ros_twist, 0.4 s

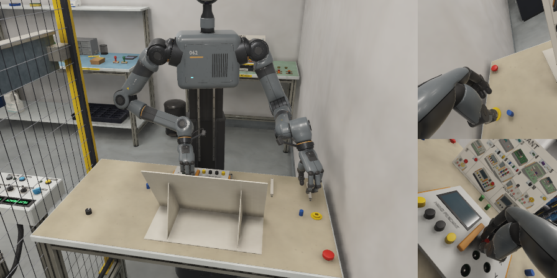R 340 -104 51, 0 0 -100, 100 0 0, 6, tips 18 33 123, 24 54 124, 6 57 124, -14 43 56. L 594 326 140, 0 0 -100, -97 -26 0, 35, tips 17 -21 123, 26 -72 125, 6 -72 125, -13 -40 66. Camera 1590 -120 863, -89 7 -45, 8 100 0

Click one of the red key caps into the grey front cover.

right_twist: {linear: {x: -0.001, y: -0.001, z: -0.011}, angular: {x: 0.00, y: 0.00, z: 0.00}}
right_gripper: {position: 0.000}
right_thumb: {thumb_x: 0.001, thumb_y: 0.015, thumb_z: -0.006}
right_index: {index_x: -0.001, index_y: -0.008, index_z: -0.003}
right_middle: {middle_x: 0.000, middle_y: -0.007, middle_z: -0.003}
right_ring: {ring_x: 0.000, ring_y: 0.000, ring_z: 0.000}
left_twist: {linear: {x: 0.000, y: 0.000, z: 0.000}, angular: {x: 0.00, y: 0.00, z: 0.00}}
left_gripper: {position: 0.035}
left_thumb: {thumb_x: 0.000, thumb_y: 0.000, thumb_z: 0.000}
left_index: {index_x: 0.000, index_y: 0.000, index_z: 0.000}
left_middle: {middle_x: 0.000, middle_y: 0.000, middle_z: 0.000}
left_ring: {ring_x: 0.000, ring_y: 0.000, ring_z: 0.000}
